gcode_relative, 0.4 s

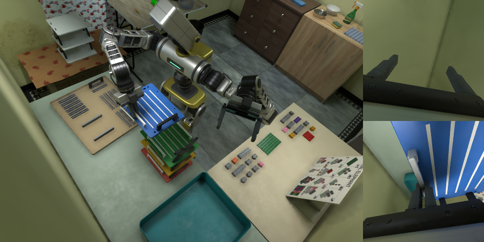R 475 84 439, 6 41 -91, -99 15 0, 7. L 393 490 652, 93 34 -17, -34 94 0, 110. Base. Camera 875 558 1268, -51 -30 -81, -64 76 12

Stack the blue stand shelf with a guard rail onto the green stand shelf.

T1 G91 G1 X-22.3 Y81.6 Z2.3 A0.0 B-0.2 C-0.7 S0.2
